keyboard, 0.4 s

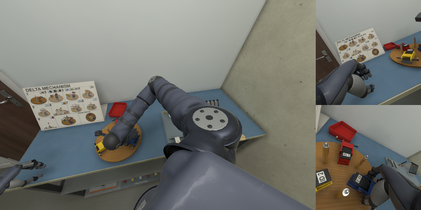R -170 613 302, 0 100 0, 32 0 95, 53, tips 15 13 124, 23 81 126, 6 81 125, -10 40 66, -21 39 60. L -544 563 120, 27 88 38, 19 34 -92, 20, tips 15 -30 124, 21 -64 126, 4 -64 125, -12 -65 122, -27 -67 110. Base. Head -55 46. Camera 663, 0 72 70, 100 0 0

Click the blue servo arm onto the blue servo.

R> a1 L> x1
